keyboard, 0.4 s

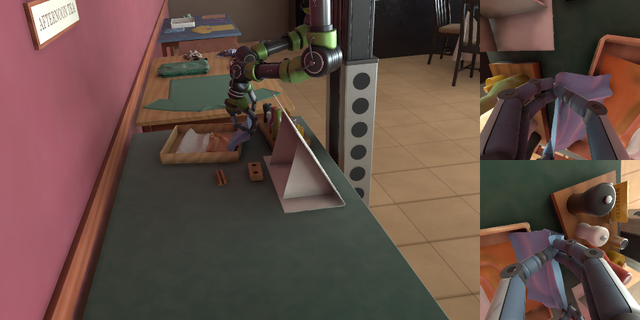R 2 634 1834, 32 95 0, 94 -32 -10, 0, tips 0 -14 144, 12 -2 144, -12 -3 145. L -14 647 1645, 32 95 0, -95 32 1, 0, tips 0 0 143, 12 -16 144, -12 -11 146. Base. Camera 743, -3 42 90, 100 7 0

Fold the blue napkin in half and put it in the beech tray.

R> a7 r22 s4 e1 j4 L> a10 r23 s3 e1 j3
